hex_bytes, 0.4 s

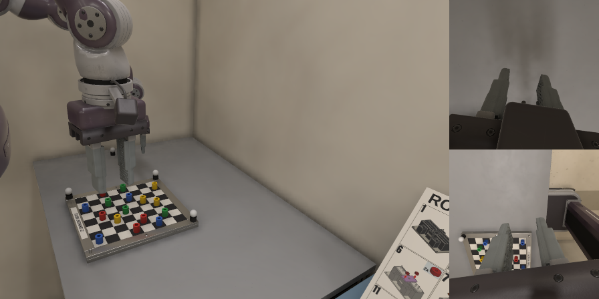R -155 241 430, 0 100 0, -72 0 -69, 34. L -283 450 1024, -5 99 16, 95 -1 32, 40. Base. Camera 533, 3 39 92, 100 -7 0

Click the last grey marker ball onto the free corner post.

7FC7FF7FF800800800A41B6167488D82480F7B193D800800800
